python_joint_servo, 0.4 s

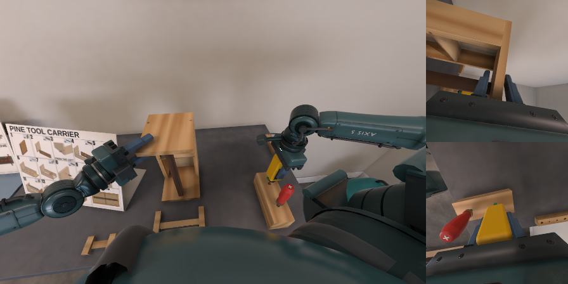R joints 110 97 -125 134 -102 80 -32, 278 -366 162, 0 1 -100, 95 -33 0, 42. L joints 82 48 -110 117 94 22 -110, 452 -6 291, 41 -91 0, 0 0 100, 32. Torso joints 485. Base. Head -26 45. Camera 103 -36 595, 64 -31 -70, -44 -90 0
right.servo_j([1.923, 1.688, -2.182, 2.337, -1.773, 1.402, -0.562])
right.gripper.move(0.042)
left.servo_j([1.428, 0.834, -1.924, 2.045, 1.641, 0.382, -1.923])
left.gripper.move(0.032)
torso.move(0.485)
base.move(0.000, 0.000, 0.000)
head.move(-0.450, 0.781)

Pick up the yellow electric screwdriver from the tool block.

right.servo_j([1.963, 1.714, -2.091, 2.361, -1.694, 1.507, -0.576])
right.gripper.move(0.032)
head.move(-0.449, 0.781)
